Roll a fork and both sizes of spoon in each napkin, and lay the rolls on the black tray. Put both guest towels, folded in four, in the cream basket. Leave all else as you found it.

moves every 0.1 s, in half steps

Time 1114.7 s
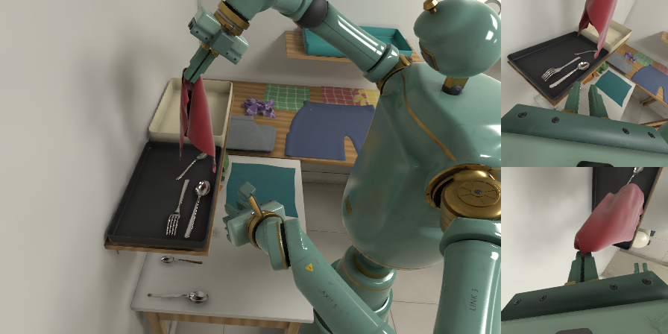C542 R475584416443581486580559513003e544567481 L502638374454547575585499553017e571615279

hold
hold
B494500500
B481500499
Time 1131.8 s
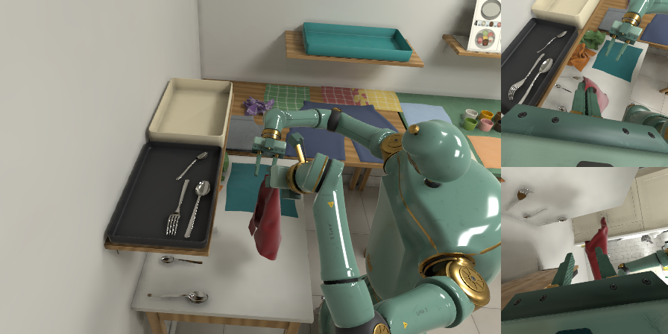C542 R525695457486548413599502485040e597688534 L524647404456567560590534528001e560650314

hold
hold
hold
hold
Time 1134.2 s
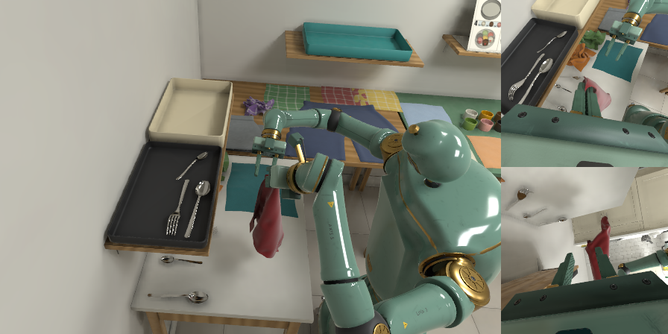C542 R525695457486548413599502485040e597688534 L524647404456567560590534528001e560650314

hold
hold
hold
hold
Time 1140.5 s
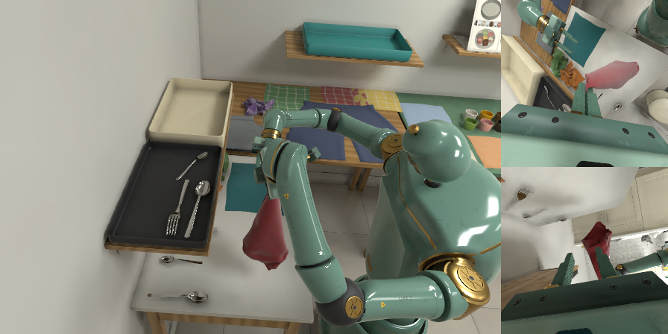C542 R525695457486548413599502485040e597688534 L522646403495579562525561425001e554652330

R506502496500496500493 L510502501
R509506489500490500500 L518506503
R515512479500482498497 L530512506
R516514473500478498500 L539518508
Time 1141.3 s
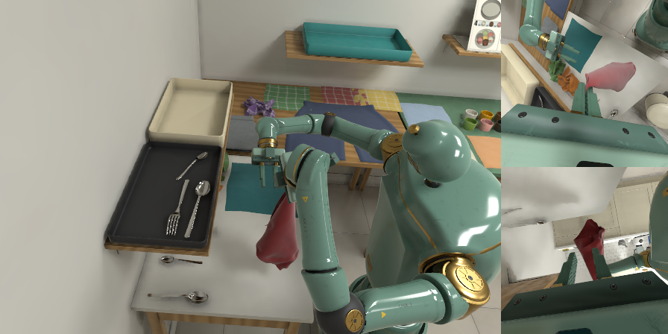C542 R530700449509548412599500510030e590690529 L534652406494579562525561425001e554657325

R519518461500472496500 L543520507
R519518451500472496500 L542516505
R518516441500470498500 L542518505
R518516437500468498500 L543520507
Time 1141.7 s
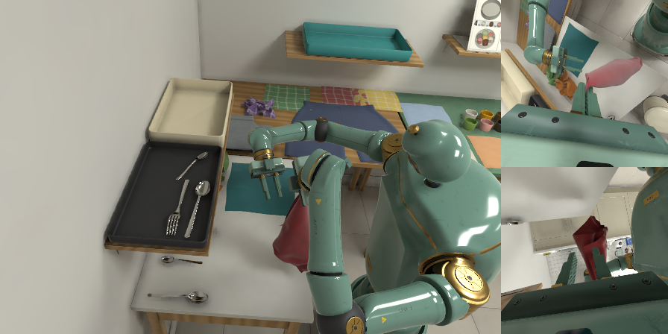C542 R534703439528546416595498531030e582692521 L543656407495579562525561425001e554659322

R520516435500468498500 L541520507
R522514438500468498500 L538518506
R519510451500476498500 L530514504
R512506465500484498500 L520508503
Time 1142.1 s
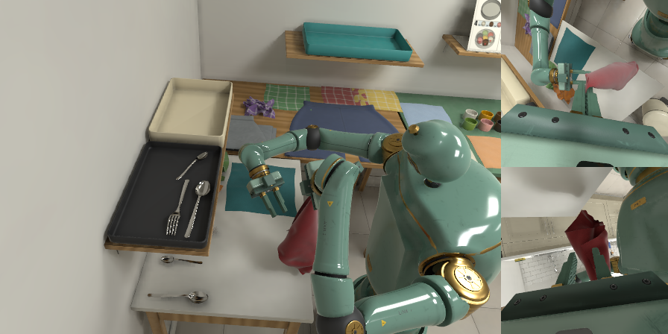C542 R537706427546546424587496550030e572692509 L550660409495579562525561425001e555660321

R505504484 L510504501
R502502496500498500500
L502498500
hold
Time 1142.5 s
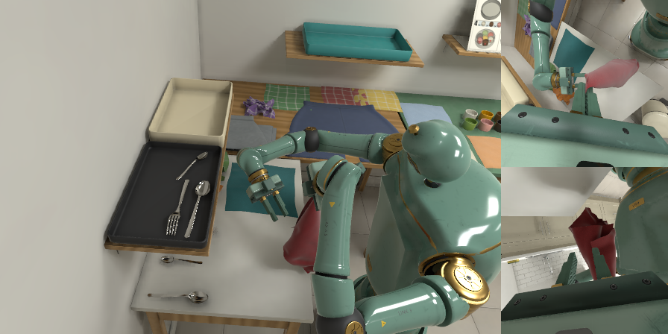C542 R538707424550545426584496554030e571692507 L552661409495579562525561425001e555661321

hold
hold
hold
hold
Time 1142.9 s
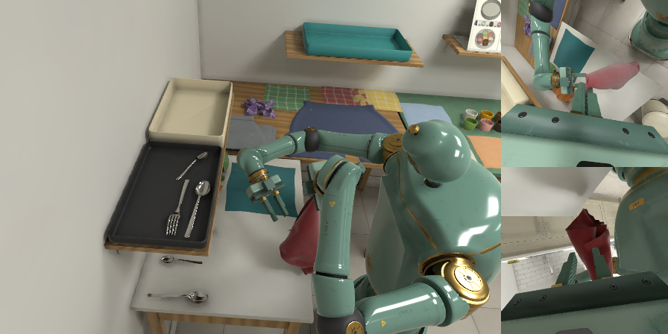C542 R538707424550545426584496554030e571692507 L552661409495579562525561425001e555661321

hold
hold
hold
hold
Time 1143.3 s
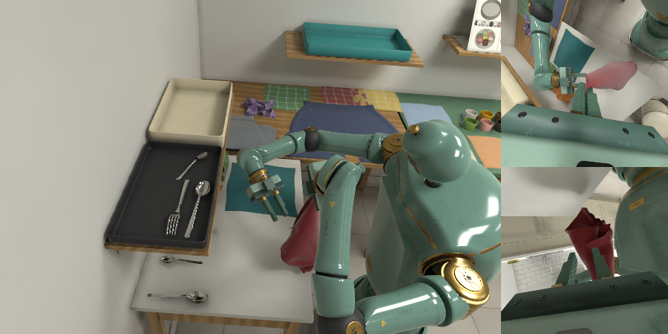C542 R538707424550545426584496554030e571692507 L552661409495579562525561425001e555661321

hold
hold
hold
hold
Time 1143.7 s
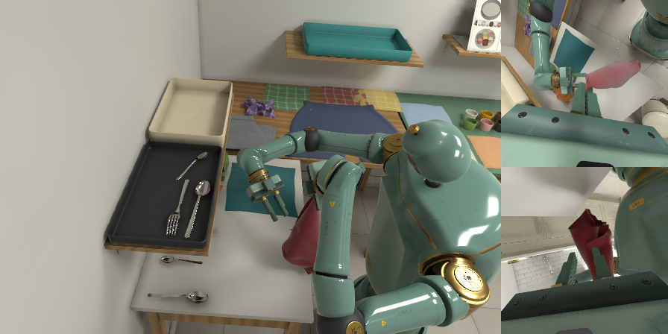C542 R538707424550545426584496554030e571692507 L552661409495579562525561425001e555661321

hold
hold
hold
hold
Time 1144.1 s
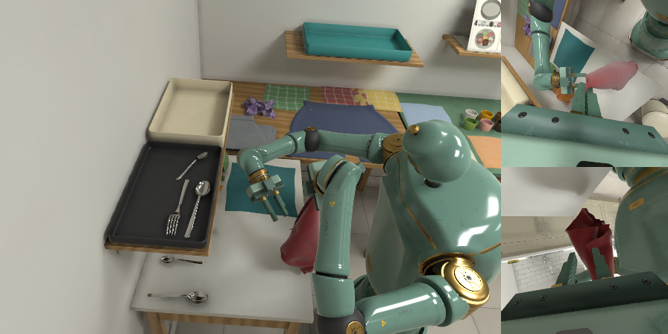C542 R538707424550545426584496554030e571692507 L552661409495579562525561425001e555661321

hold
hold
hold
hold
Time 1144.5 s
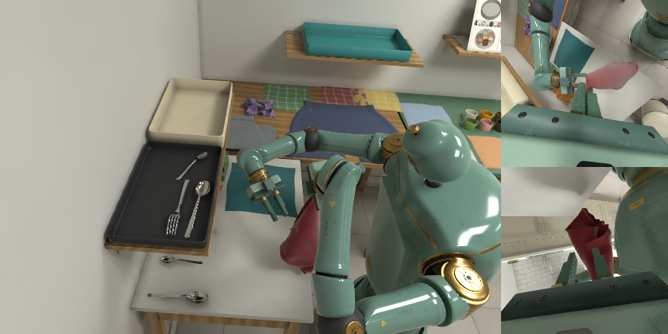C542 R538707424550545426584496554030e571692507 L552661409495579562525561425001e555661321

hold
hold
hold
hold
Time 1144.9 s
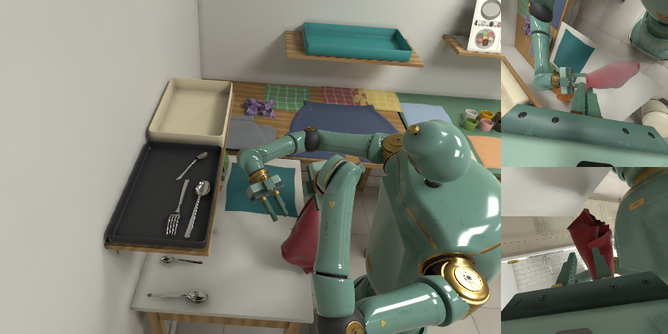C542 R538707424550545426584496554030e571692507 L552661409495579562525561425001e555661321

hold
hold
hold
hold
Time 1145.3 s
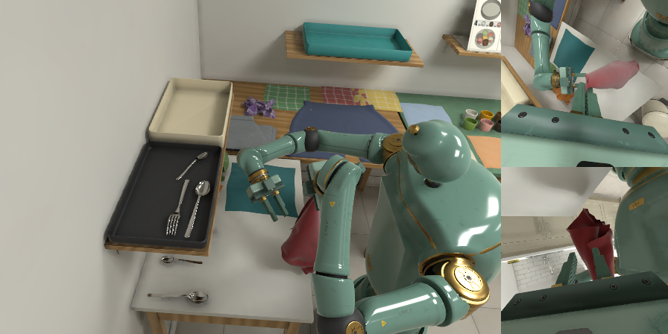C542 R538707424550545426584496554030e571692507 L552661409495579562525561425001e555661321

hold
hold
hold
hold
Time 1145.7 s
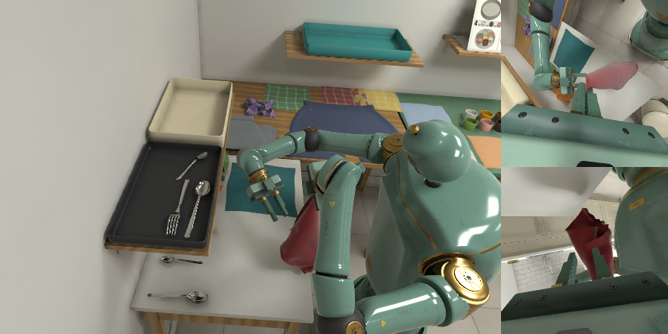C542 R538707424550545426584496554030e571692507 L552661409495579562525561425001e555661321

hold
hold
L500500500500506502500
L500500500496512506500
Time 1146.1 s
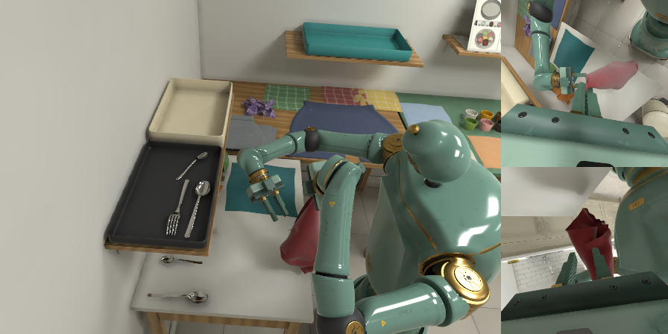C542 R538707424550545426584496554030e571692507 L552661409495579562524561424001e555661321

L496498496493518512500
L492498495491524517500
L492500495489528519500
L492500497489530519500
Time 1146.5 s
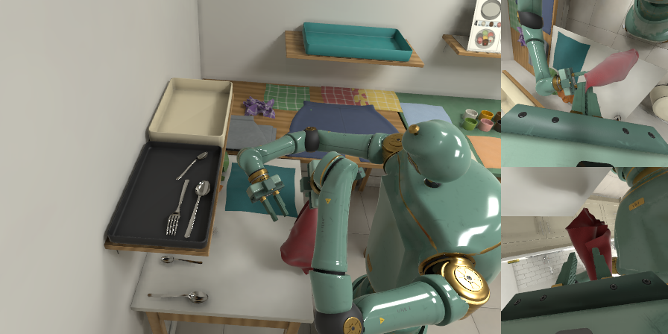C542 R538707424550545426584496554030e571692507 L550661408497581558507558419001e554660324

L492500497489528519500
L492498495489528521500
L491500493489528521500
L491500493489528519500e495502518
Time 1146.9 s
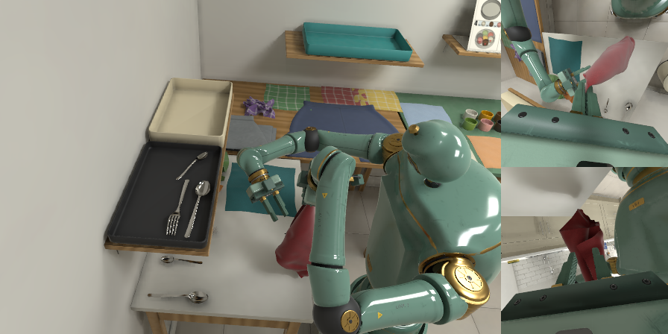C542 R538707424550545426584496554030e571692507 L548661407496586551478549416001e553659326

L489500493489528519500e495502518
L490500495487530519500e497496514
L490498495489530519500
L490498495489528519500
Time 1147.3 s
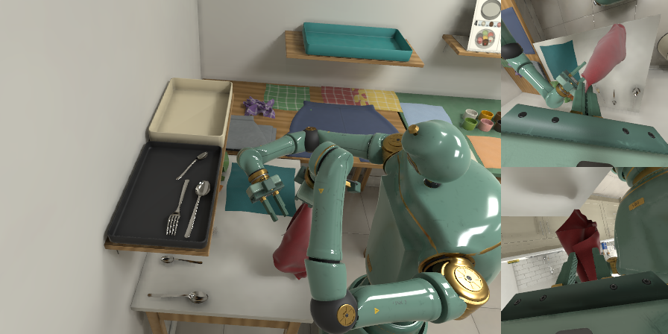C542 R538707424550545426584496554030e571693507 L545661406495589545454538420001e553659329

L490498495489528517500e500490506
L490498495489530515500e504482498
L492498495489532511500e504480500
L492498495489534509500e504480500
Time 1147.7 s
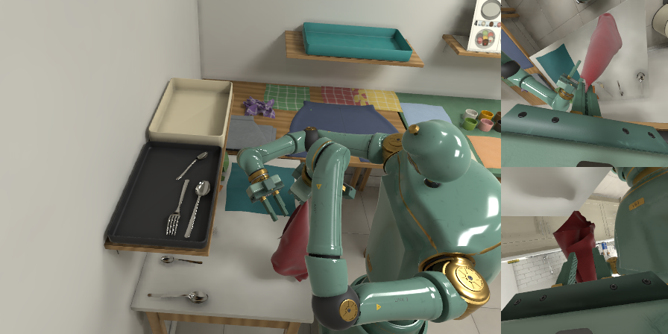C542 R538707424550545426584496554030e571692507 L543660405494592539436527428001e553656330

L492500497489534509500e504478502
L490500497488532507500e504478504
L492498497488532507500e504478506
L490498495489534509500e505476508
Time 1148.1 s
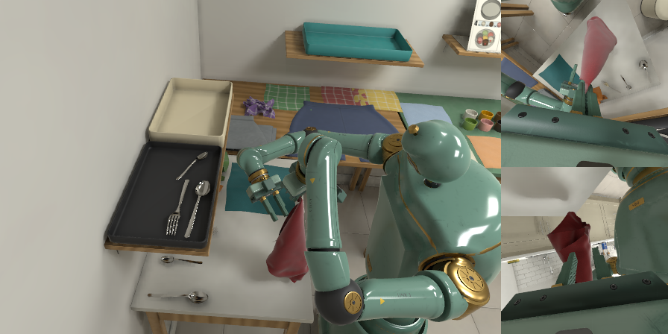C542 R538707424550545426584496554030e571692507 L541660405499595531417516447001e554651331

L490500495489534509500e504480506
L488500497488532507500e505480508
L488500497488532507500e505478510
L490498497488534507500e506476506
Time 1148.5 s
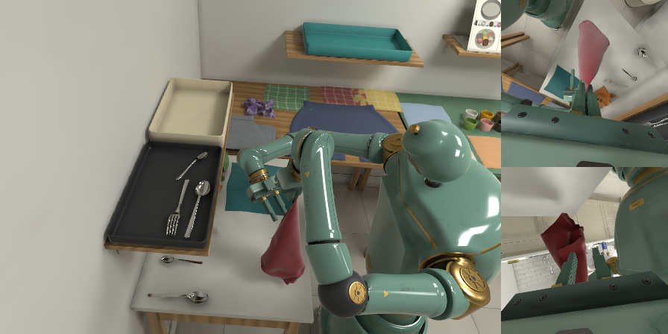C542 R538707424550545426584496554030e571692507 L538661404500597524407509465001e555647332

L490498495489534509500e505478508
L488500495489532509500e507480508
L490498495490524507500e505484508
L494498496494516502500e503488508
